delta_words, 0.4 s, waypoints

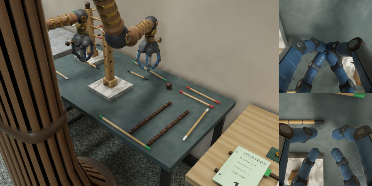R 57 783 1446, -3 100 2, 6 3 -100, 49, tips 0 -36 179, 32 0 179, 0 32 179, -32 0 180. L -355 760 1498, -6 100 6, -100 -6 -4, 8, tips 0 14 176, 14 3 176, -2 -14 176, -14 -2 176. Camera 1657, 0 56 83, 100 -1 0

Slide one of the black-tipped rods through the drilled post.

R left 8 down 27 away 20 tipnear 1 tipright 2 close 11t500508499i494500498m500493498r507500498 L right 24 up 8 near 12 tipaway 0 close 8t500496498i491497495m502509495r509502495
